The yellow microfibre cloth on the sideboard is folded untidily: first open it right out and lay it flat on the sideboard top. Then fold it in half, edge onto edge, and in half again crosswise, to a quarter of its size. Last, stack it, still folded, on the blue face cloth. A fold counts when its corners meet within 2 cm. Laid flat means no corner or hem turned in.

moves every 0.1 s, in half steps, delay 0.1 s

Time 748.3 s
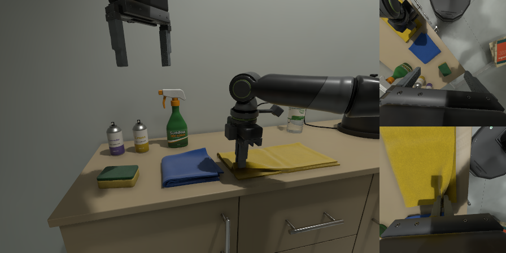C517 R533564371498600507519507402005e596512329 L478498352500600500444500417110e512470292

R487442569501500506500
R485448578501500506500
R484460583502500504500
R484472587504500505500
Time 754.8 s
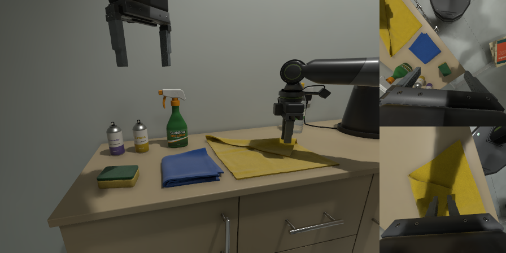C517 R577560394500600500478500402022e638503353 L478498352500600500444500417110e512470292

R499506494503512500500
R498510493503520500500
R498512493504528498500
R499514492505532496500
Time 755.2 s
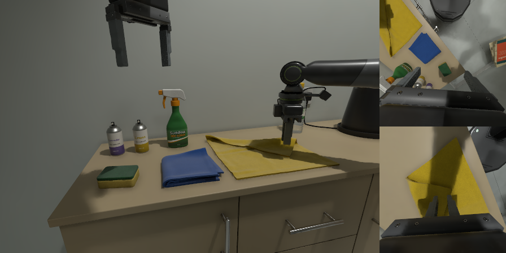C517 R577561394500600502466502406033e637504350 L478498352500600500444500417110e512470292

R500516493504532498500
R499514494504530498500
R499512494504526498500
R499514494503518500500
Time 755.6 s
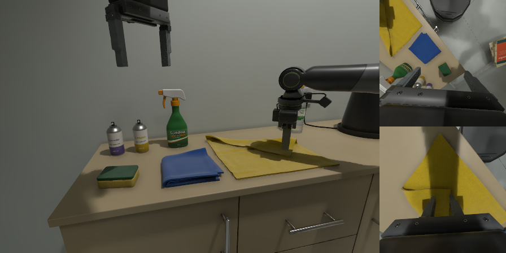C517 R576565393503600504445505416034e634506347 L478498352500600500444500417110e512470292

R499516494503510500500
R500520497
R500520497
R500512497
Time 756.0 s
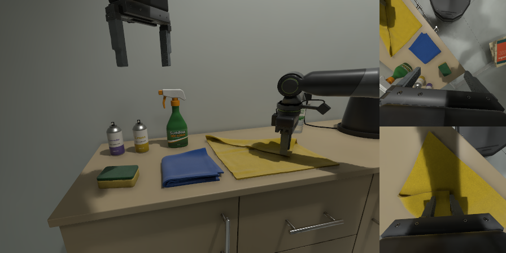C517 R576570392504600505440507421034e633507346 L478498352500600500444500417110e512470292

hold
hold
R503500500500500500497
hold
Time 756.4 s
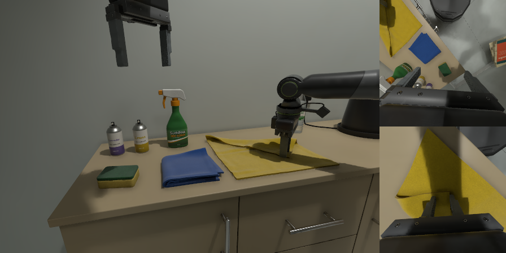C517 R576570392504600505440507420034e633507346 L478498352500600500444500417110e512470292

R504500501
R506500502
R506500502500500500497
R504500501
